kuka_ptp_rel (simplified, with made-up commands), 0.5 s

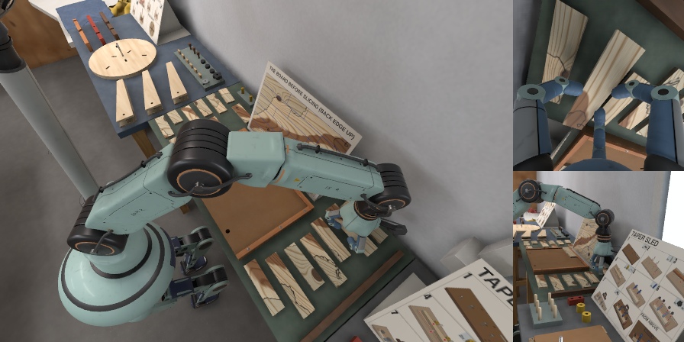R joints 26 33 67 6 68 144, 536 -259 29, 2 -1 -100, -99 -14 -2, 42, tips 0 -32 133, 23 15 132, -23 15 132. Torso joints 139. Base. Camera 208 -352 693, 23 49 -84, 90 -44 0

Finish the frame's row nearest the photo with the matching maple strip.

PTP_REL {A1 0.44, A2 -6.85, A3 8.73, A4 0.73, A5 -1.41, A6 -11.23}
GRIP(26.9)
